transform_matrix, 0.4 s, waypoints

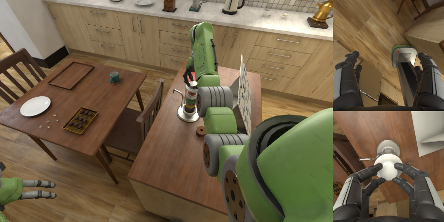R 609 -464 243, 0 1 -100, -92 -38 0, 24, tips 19 -20 146, 18 20 145, -18 16 146, -18 -15 146. L 417 306 201, 0 0 -100, 0 -100 0, 126, tips 18 74 147, 18 -74 147, -18 -74 147, -18 74 147. Base. Head -28 50. Camera 104 -38 798, 57 -30 -77, -47 -88 0
right matrix: 0.382 -0.924 -0.004 0.609 -0.924 -0.382 0.005 -0.464 -0.006 0.002 -1.000 0.243; gripper: 0.024; thumb: 0.019 -0.020 0.146; index: 0.018 0.020 0.145; middle: -0.018 0.016 0.146; ring: -0.018 -0.015 0.146
left matrix: 1.000 -0.001 -0.001 0.417 -0.001 -1.000 0.002 0.306 -0.001 -0.002 -1.000 0.201; gripper: 0.126; thumb: 0.018 0.074 0.147; index: 0.018 -0.074 0.147; middle: -0.018 -0.074 0.147; ring: -0.018 0.074 0.147
base: 0.000 0.000 0.000
head: -0.489 0.871

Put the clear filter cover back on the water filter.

right matrix: -0.481 -0.877 0.000 0.608 -0.877 0.481 0.004 -0.464 -0.003 0.002 -1.000 0.242; gripper: 0.009; thumb: 0.017 0.005 0.134; index: 0.022 -0.019 0.122; middle: -0.014 -0.016 0.128; ring: -0.014 0.021 0.123
left matrix: 1.000 -0.001 -0.001 0.416 -0.001 -1.000 0.001 0.306 -0.001 -0.001 -1.000 0.202
head: -0.487 0.871
